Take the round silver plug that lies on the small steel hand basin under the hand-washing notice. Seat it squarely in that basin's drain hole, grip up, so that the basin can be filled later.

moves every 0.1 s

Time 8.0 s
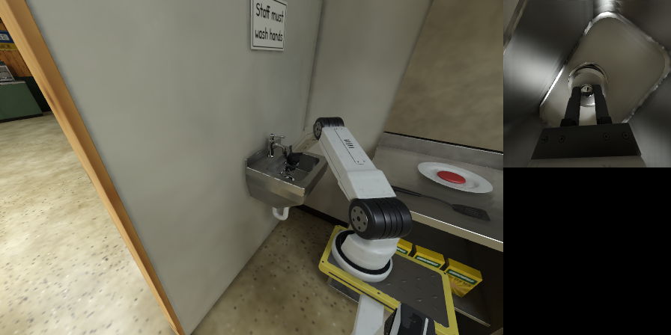C531 R557649490496589546600499509020

hold
R500510500
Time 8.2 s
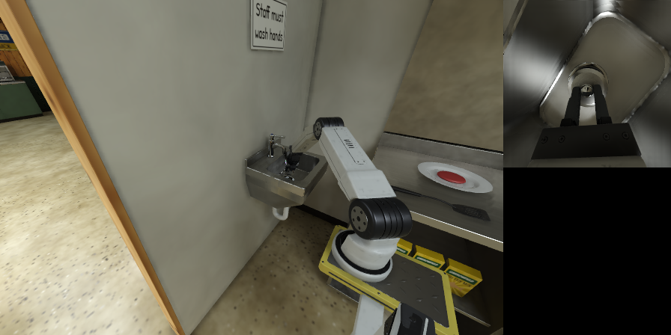C531 R557649490496589546600500509020

R499520501
R499524500
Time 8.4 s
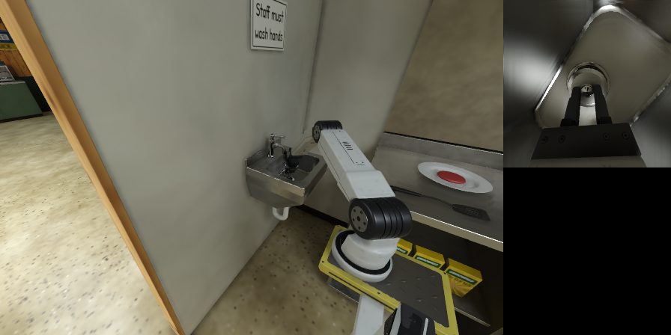C531 R557654490496589545600500509020

R500520500
R500515500
